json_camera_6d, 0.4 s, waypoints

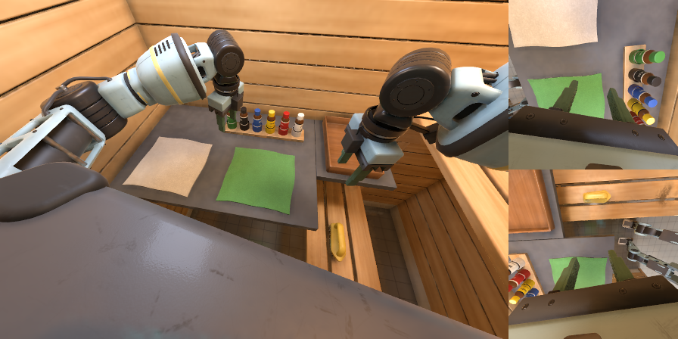R 224 1 406, 1 58 81, 0 81 -58, 55. L -88 -158 561, -11 48 87, 49 -73 47, 55. Base. Head 20 54. Camera 1334, 0 -58 -81
{"right": {"position": [0.224, 0.001, 0.406], "rotation": [1.000, -0.002, -0.004, -0.001, 0.813, -0.582], "gripper": 0.055}, "left": {"position": [-0.088, -0.158, 0.561], "rotation": [-0.867, -0.474, 0.153, 0.485, -0.735, 0.474], "gripper": 0.055}, "base": [0.000, 0.000, 0.000], "head": [0.349, 0.951]}

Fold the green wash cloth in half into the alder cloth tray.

{"right": {"position": [0.137, 0.002, 0.545], "rotation": [0.985, 0.138, -0.099, -0.170, 0.802, -0.573], "gripper": 0.055}, "left": {"position": [-0.073, -0.041, 0.584], "rotation": [-0.981, -0.159, 0.110, 0.193, -0.804, 0.563], "gripper": 0.055}, "base": [0.000, 0.000, 0.000], "head": [0.349, 0.951]}
